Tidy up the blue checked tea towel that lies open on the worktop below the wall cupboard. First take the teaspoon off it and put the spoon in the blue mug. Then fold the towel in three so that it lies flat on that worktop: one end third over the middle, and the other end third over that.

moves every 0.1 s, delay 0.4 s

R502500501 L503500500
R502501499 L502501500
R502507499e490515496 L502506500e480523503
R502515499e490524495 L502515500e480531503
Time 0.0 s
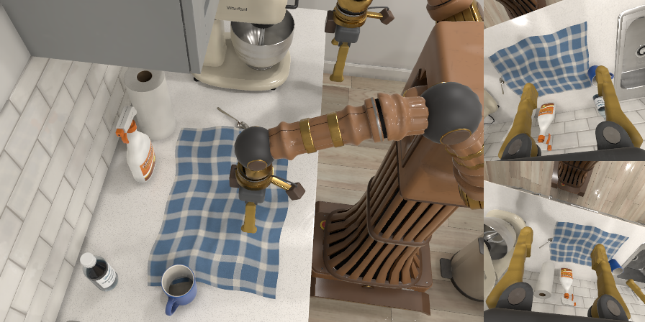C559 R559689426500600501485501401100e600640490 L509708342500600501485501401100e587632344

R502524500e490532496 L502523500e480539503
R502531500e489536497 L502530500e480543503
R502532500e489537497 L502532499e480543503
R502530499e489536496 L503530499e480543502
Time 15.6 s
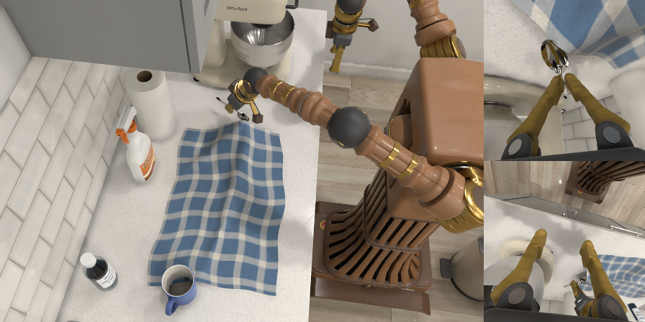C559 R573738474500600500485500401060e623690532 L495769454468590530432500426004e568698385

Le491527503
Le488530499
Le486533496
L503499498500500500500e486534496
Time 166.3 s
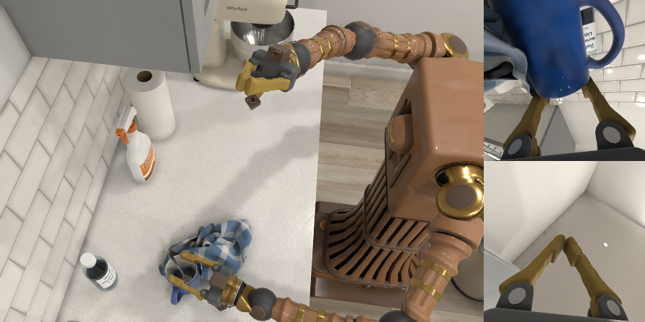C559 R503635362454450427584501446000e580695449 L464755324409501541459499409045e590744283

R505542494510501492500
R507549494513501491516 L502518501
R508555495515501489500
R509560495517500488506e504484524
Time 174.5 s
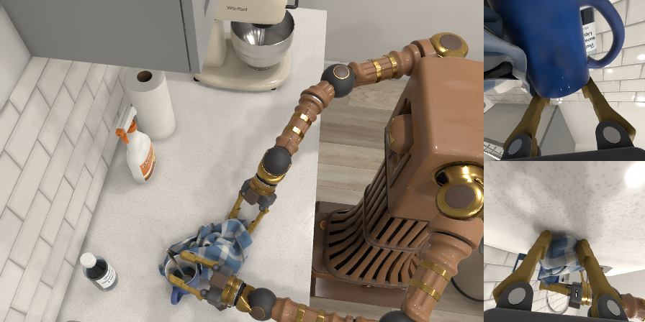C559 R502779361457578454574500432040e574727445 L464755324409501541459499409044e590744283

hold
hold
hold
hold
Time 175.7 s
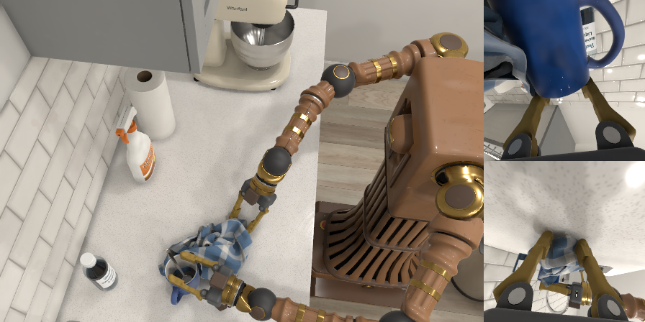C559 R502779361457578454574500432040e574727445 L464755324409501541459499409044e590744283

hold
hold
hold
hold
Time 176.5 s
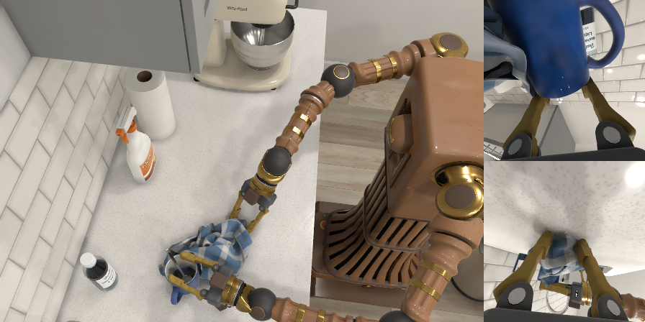C559 R502779361457578454574500432040e574727445 L464755324409501541459499409044e590744283

hold
hold
hold
hold
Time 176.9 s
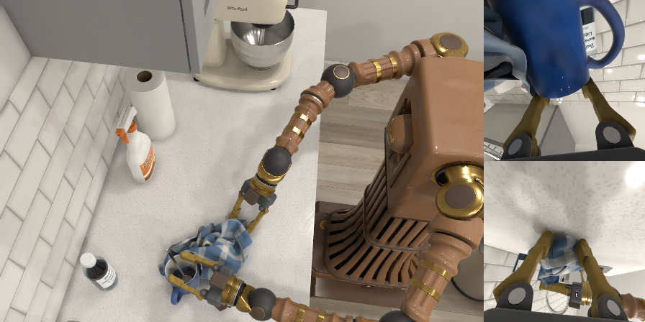C559 R502779361457578454574500432040e574727445 L464755324409501541459499409044e590744283

hold
hold
hold
hold
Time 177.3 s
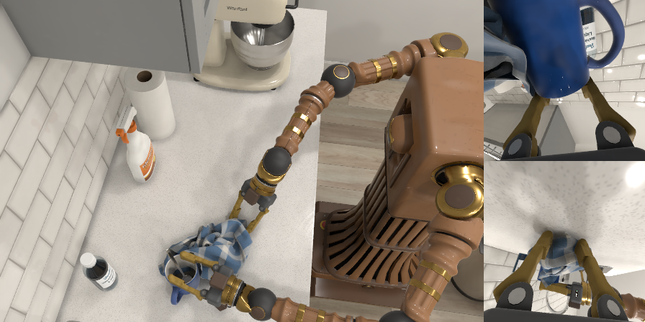C559 R502779361457578454574500432040e574727445 L464755324409501541459499409044e590744283

hold
hold
hold
hold
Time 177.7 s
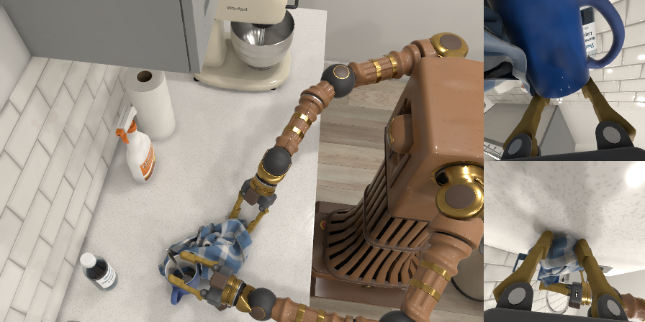C559 R502779361457578454574500432040e574727445 L464755324409501541459499409044e590744283

hold
hold
hold
hold
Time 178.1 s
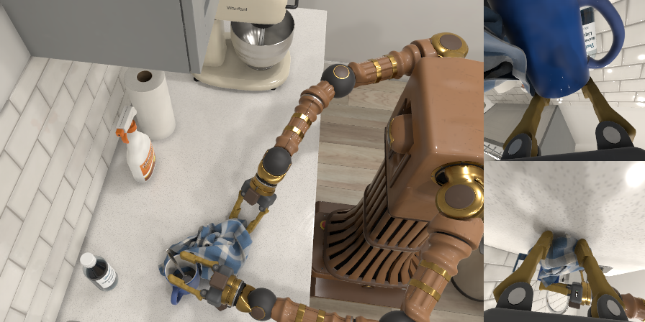C559 R502779361457578454574500432040e574727445 L464755324409501541459499409044e590744283

hold
hold
hold
hold
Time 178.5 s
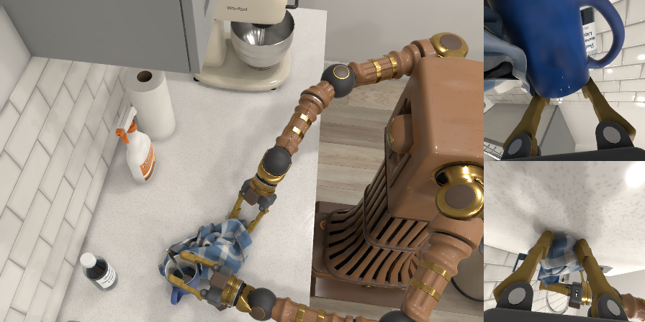C559 R502779361457578454574500432040e574727445 L464755324409501541459499409044e590744283

hold
hold
L503509502
R504499501500500500492
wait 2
R503499501
hold
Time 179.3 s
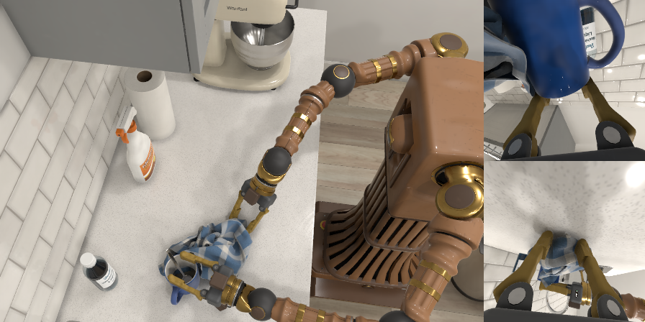C559 R502779361457578454574500432040e574727445 L464755324409501541459499409044e590744283

hold
hold
hold
hold
hold
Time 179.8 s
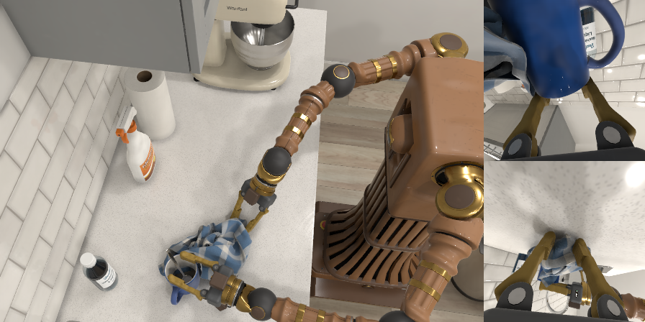C559 R502779361457578454574500433032e574727445 L464755324409501541459499409044e590744283

hold
hold
hold
hold
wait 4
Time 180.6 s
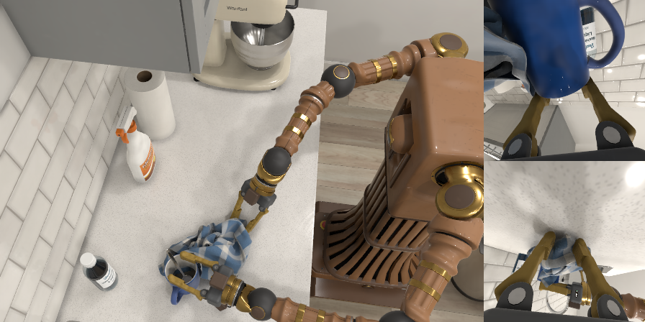C559 R502779361457578454574500432032e575727445 L464755324409501541459499409044e590744283

hold
hold
hold
hold
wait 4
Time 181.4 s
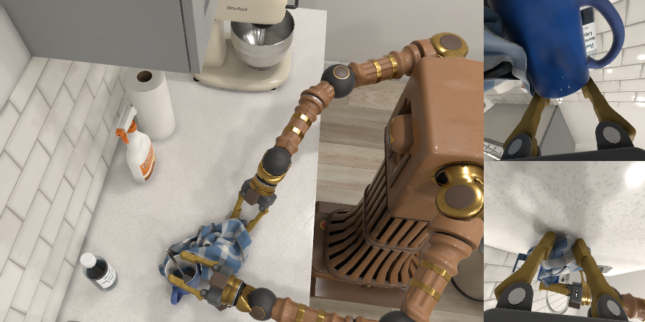C559 R502779361457578454574500432032e575727445 L464755324409501541459499409044e590744283

hold
hold
hold
hold
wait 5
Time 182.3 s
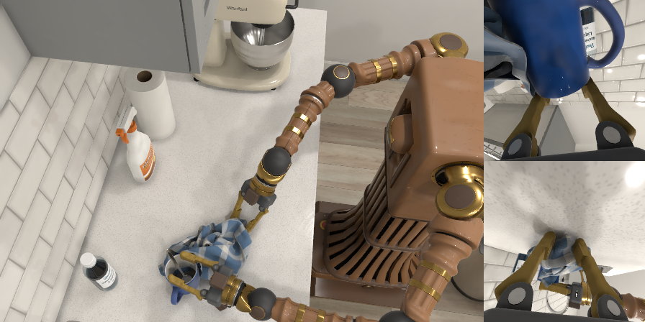C559 R502779361457578454574500432032e575727445 L464755324409501541459499409044e590744283

hold
hold
hold
hold
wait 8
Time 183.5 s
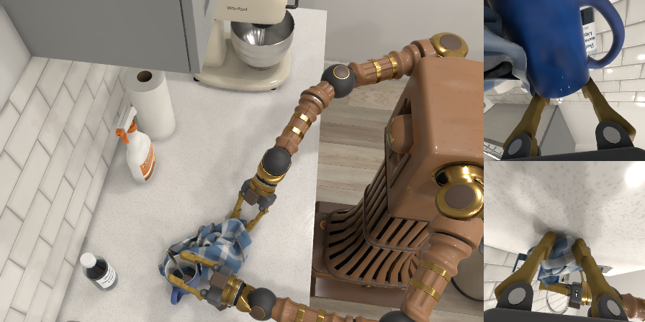C559 R502779361457578454574500432032e575727445 L464755324409501541459499409044e590744283

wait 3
R504499501500500501491
hold
R503499501
R503499501500500500500
hold
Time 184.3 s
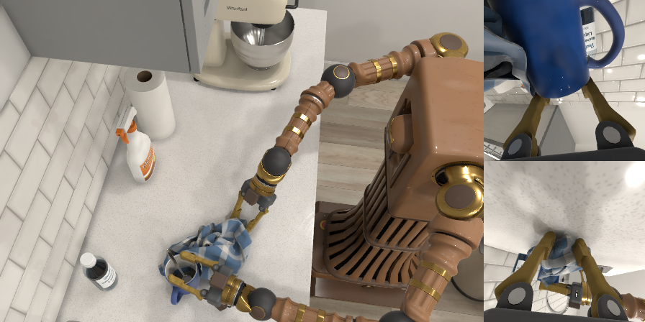C559 R502779361457578454574500432032e575727445 L464755324409501541459499409044e590744283

hold
hold
hold
hold
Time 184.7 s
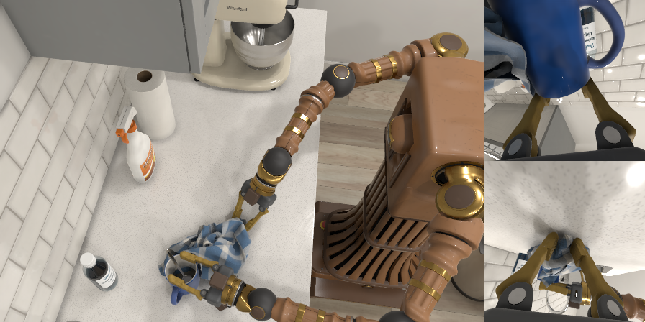C559 R502779361457577454574501433023e574727445 L464755324409501541459499409044e590744283

hold
hold
hold
hold
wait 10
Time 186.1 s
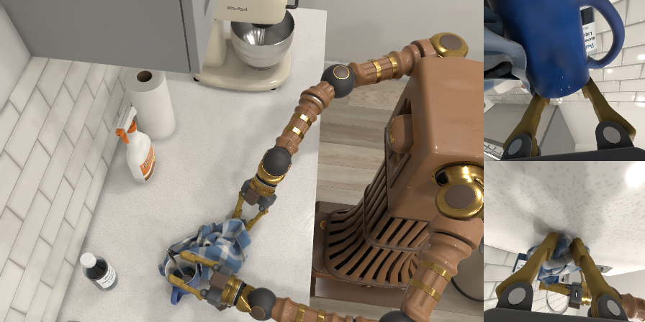C559 R502779361457578454574500433023e574728445 L464755324409501541459499409044e590744283

hold
hold
hold
hold
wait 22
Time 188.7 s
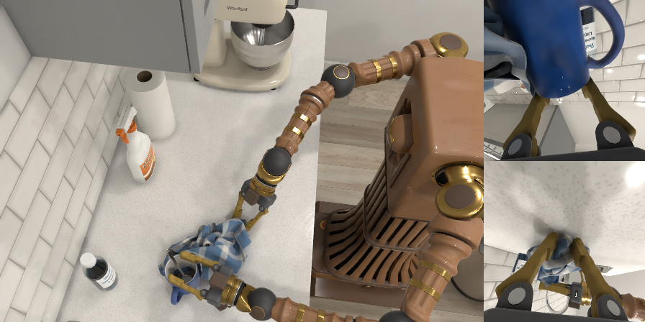C559 R502779361457578454574500433023e574728445 L464755324409501541459499409044e590744283

hold
R503498502500500500492
hold
hold
R504499501
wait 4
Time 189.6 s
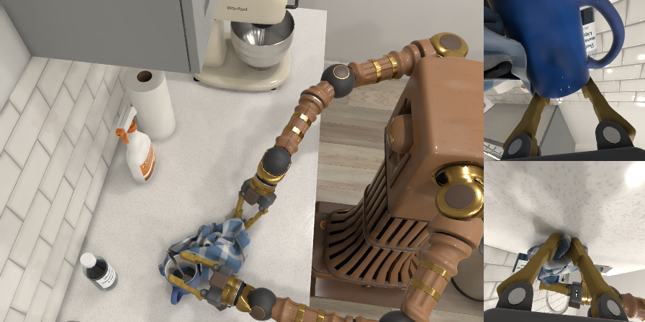C559 R502779361457578453574500433016e574727445 L464755324409501541459499409044e590744283

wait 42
R503499501500500500493
hold
hold
hold
hold
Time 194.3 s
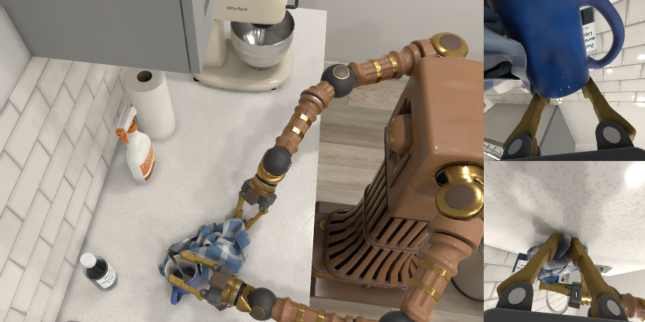C559 R502779361457578453574500433015e574727445 L464755324409501541459499409044e590744283

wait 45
R504499502500500501495
hold
R504498501
hold
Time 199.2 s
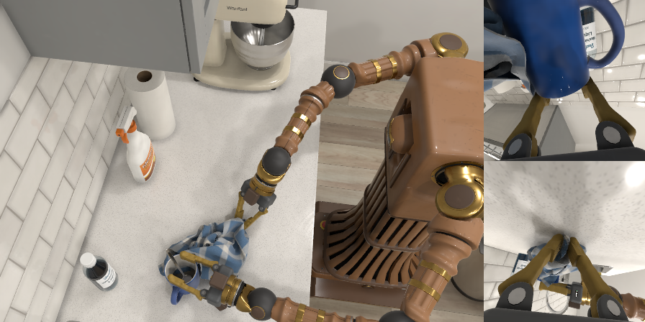C559 R502779361458578453574500433007e575728445 L464755324409501541459499409044e590744283

hold
hold
hold
hold
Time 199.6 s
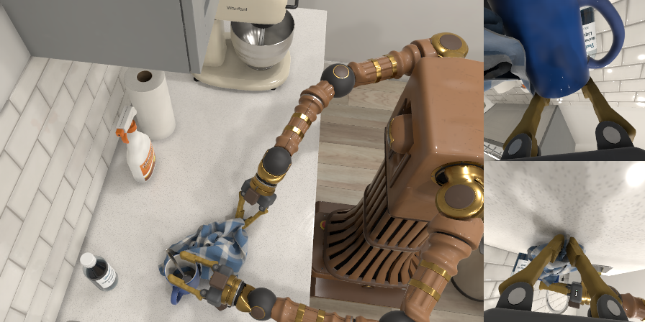C559 R502779361457577453574500433003e574727445 L464755324409501541459499409044e590744283

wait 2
R504497504501501499500
R506495508
R507491513502502499500
R508488518502502498500
R509486521503502498500
R509486524503502497500
R510487525503503497500
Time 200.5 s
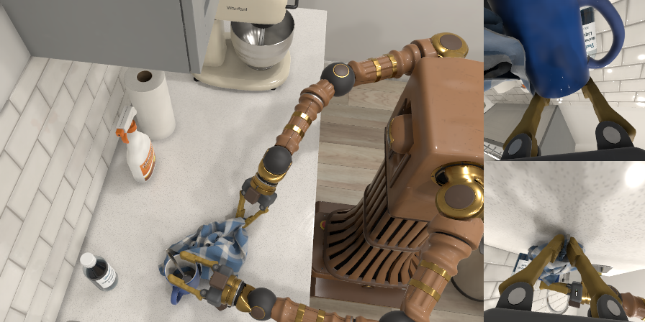C559 R502778362457578454573500432003e574727446 L464755324409501541459499409044e590744283

R510490526503504496500
R510492526503505496500
R510495527503505496500
R511497528504505497500
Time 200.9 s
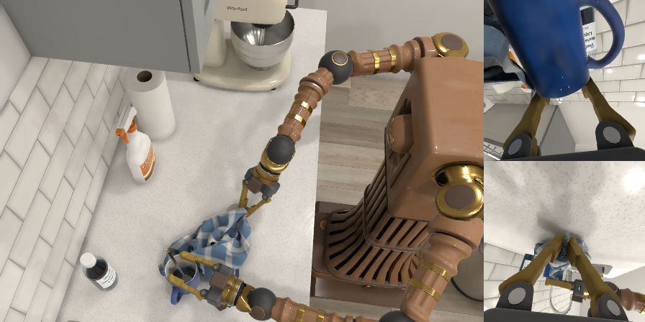C559 R504774369458580457572501430002e573722452 L464755324409501541459499409044e590744283

R512499529504505497500
R512501530504505496500
R512501530504505496500
R511502529503504496500
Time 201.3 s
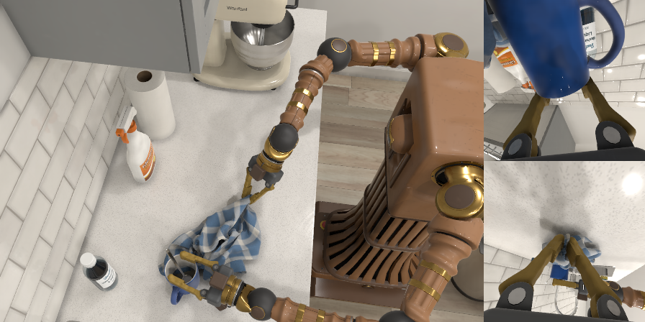C559 R507772377459583462568500427002e572718460 L464755324409501541459499409044e590744283

R510503526503504497500
R509502521502503497500
R507501516502502498500
hold
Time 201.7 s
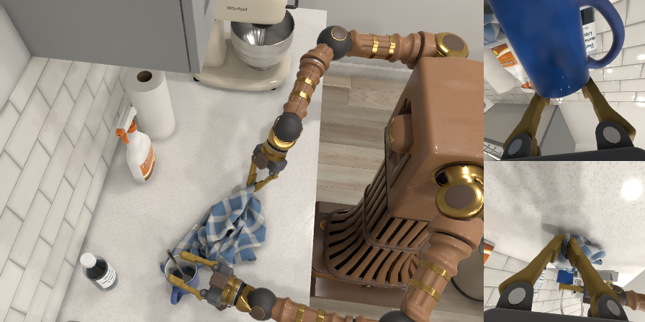C559 R511772387460586468564500423002e572715468 L464755324409501541459499409044e590744283

R503500505501501499500
hold
R502500501
hold
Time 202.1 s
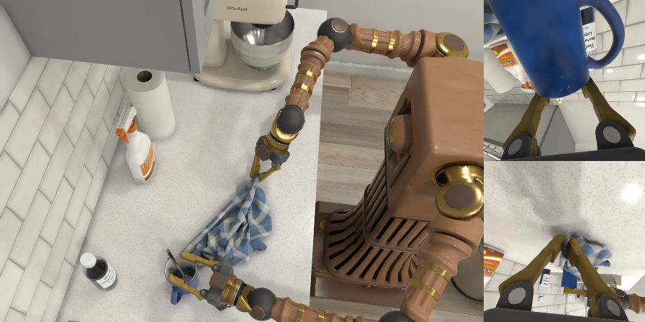C559 R513773394462588471561500421002e573713474 L464755324409501541459499409044e590744283

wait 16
L503509501
hold
hold
hold
hold
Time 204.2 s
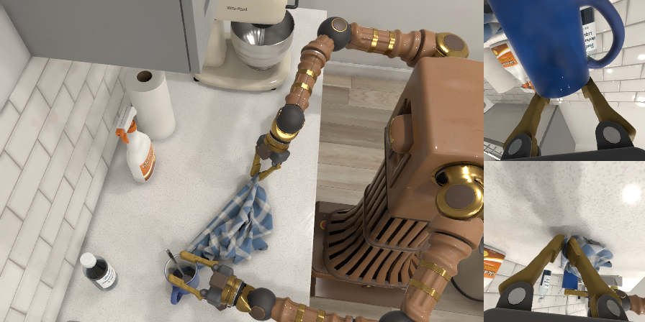C559 R513773395462588471561500421002e573713475 L464755324409501541459499409044e590744283

hold
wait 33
R502500500
R501503499
R501507499500500500516
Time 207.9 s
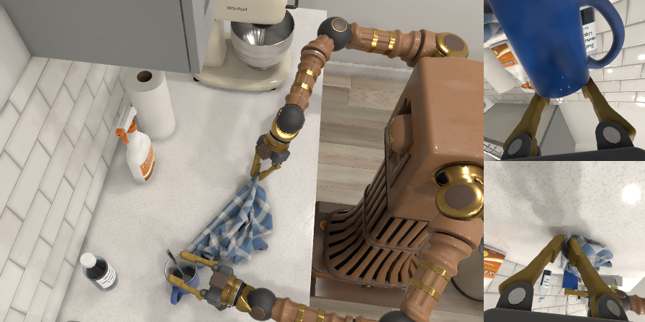C559 R513773395462588471561500421002e573713475 L464755324409501541459499409044e590744283

R501509498
R501509499500500500532
R501505500
R502500501500500500503
R504494501
R507488501
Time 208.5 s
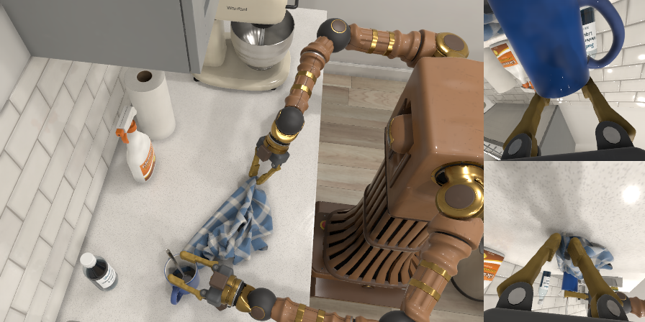C559 R513775394462588471561500421024e573714475 L464755324409501541459499409044e590744283

R510481500
R512476498
R515475492500498501505
R516476486499497502500
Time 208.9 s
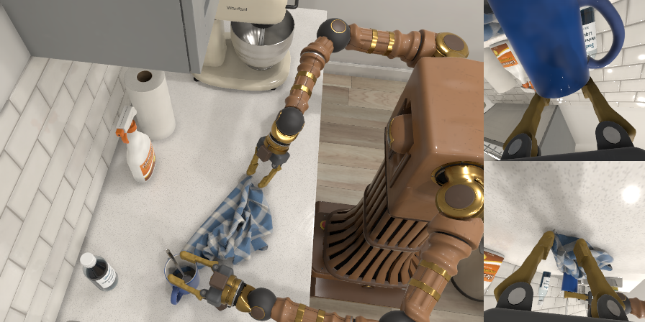C559 R514775395462588471561500421036e573714475 L464755324409501541459499409044e590744283

R517481478498495502497
R517486471498493503500
R515493465497492503500
R513498462497491504500
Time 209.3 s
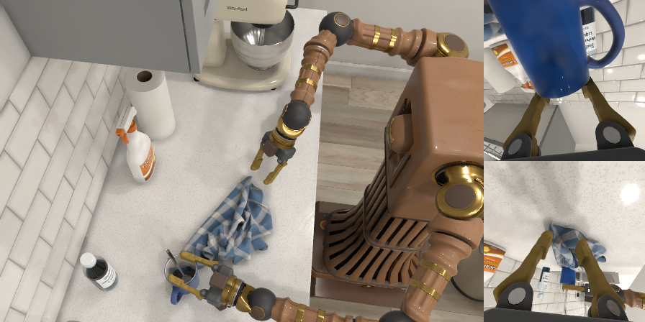C559 R517767394462588471562500421041e574710476 L464755324409501541459499409044e590744283

R509503461496492504500
R505507462496493504500
R501509464496494503500
R499511468497494503500
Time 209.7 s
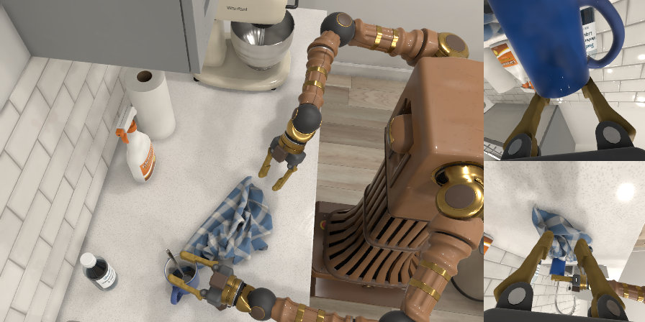C559 R522763384461585465567501426038e574707473 L464755324409501541459499409044e590744283

R498510474497495502500
R498509482498496502500
R499505489
hold
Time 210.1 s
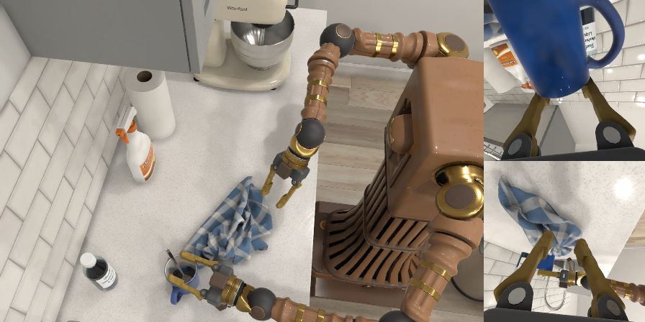C559 R523765372461582459573500432038e573710465 L464755324409501541459499409044e590744283

hold
hold
hold
hold
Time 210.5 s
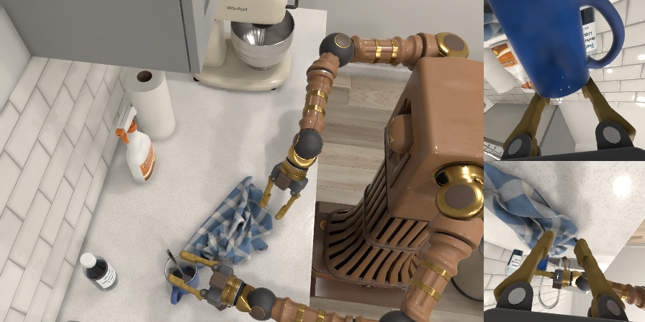C559 R522768366461581456576500435038e573713460 L464755324409501541459499409044e590744283

hold
R502500500
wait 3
R500503499
R498507497
R497511494
R496514493
R495515492
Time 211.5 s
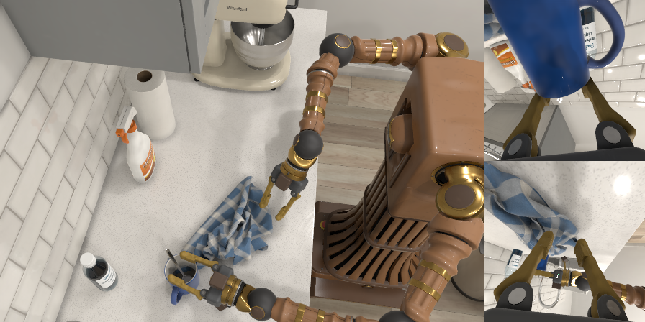C559 R522768366461581455576500435038e573713459 L464755324409501541459499409044e590744283

R494516492e500525486
R494516491
R495516491
R496514493
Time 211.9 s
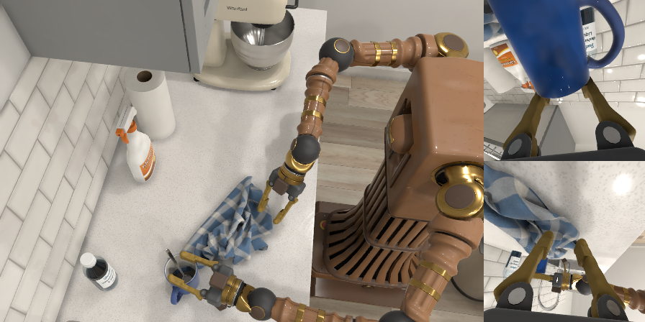C559 R521772364461581455576500435038e573715457 L464755324409501541459499409044e590744283

R498511494
R499507497
R500503498
hold
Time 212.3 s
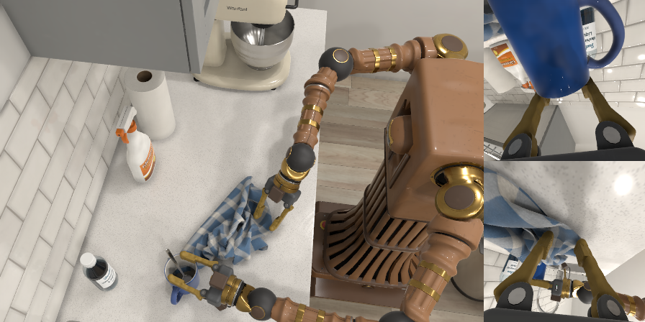C559 R518777361462581455576500435038e573720453 L464755324409501541459499409044e590745283

hold
hold
R502502500500500500495
hold
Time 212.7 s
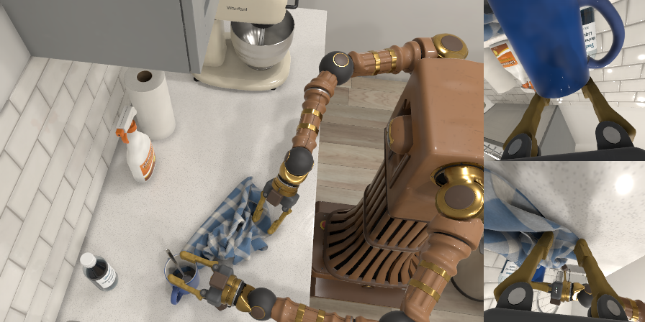C559 R517779360461581455576501435038e573722451 L464755324409501541459499409044e590745283

R502503501500500500495
hold
hold
hold
hold
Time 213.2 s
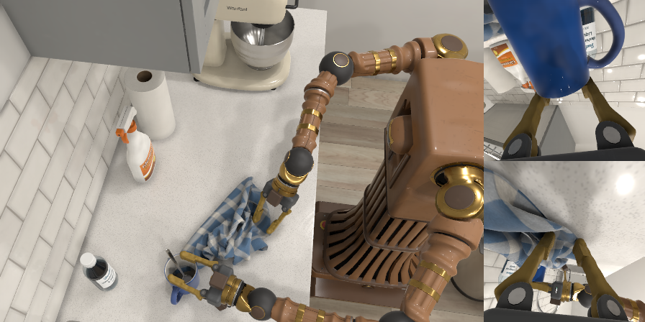C559 R517779360461580455576501435033e573722451 L464755324409501541459499409044e590745283

hold
hold
hold
hold
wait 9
